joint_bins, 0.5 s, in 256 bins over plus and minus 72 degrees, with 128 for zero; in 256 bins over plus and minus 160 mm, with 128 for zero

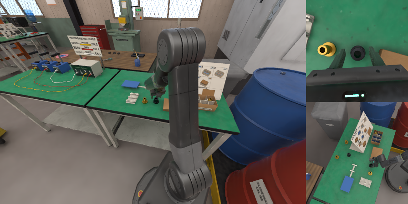R joints -56 35 93 -6 28 13, 432 421 56, 27 31 -91, 75 -66 0, 60. Torso joints 405. Base. Camera -103 52 602, 59 44 -68, 60 -80 0

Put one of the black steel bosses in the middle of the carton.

128 128 128 128 128 128 45 128 128 128 128
